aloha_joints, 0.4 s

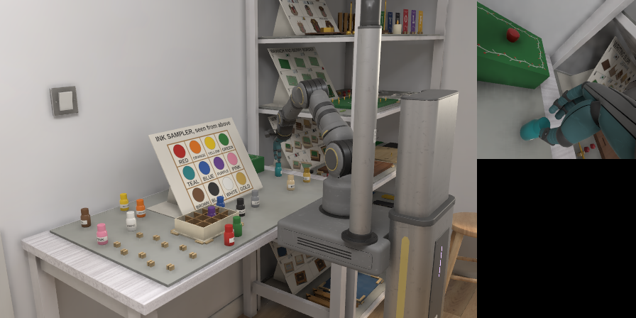R joints 29 44 -11 76 4 24 7, 543 -354 86, 0 0 -100, 72 -70 0, 25, tips 13 20 105, 18 58 105, 3 59 106. Torso joints 512. Base. Camera -504 1159 559, 62 -74 -25, -77 -64 -2
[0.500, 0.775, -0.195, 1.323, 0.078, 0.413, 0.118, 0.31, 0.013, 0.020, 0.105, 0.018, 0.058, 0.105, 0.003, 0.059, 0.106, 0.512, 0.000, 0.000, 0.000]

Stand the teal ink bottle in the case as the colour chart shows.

[0.507, 0.816, -0.188, 1.322, 0.082, 0.372, 0.116, 0.03, 0.013, 0.029, 0.103, 0.018, 0.050, 0.104, 0.003, 0.053, 0.105, 0.512, 0.000, 0.000, 0.000]
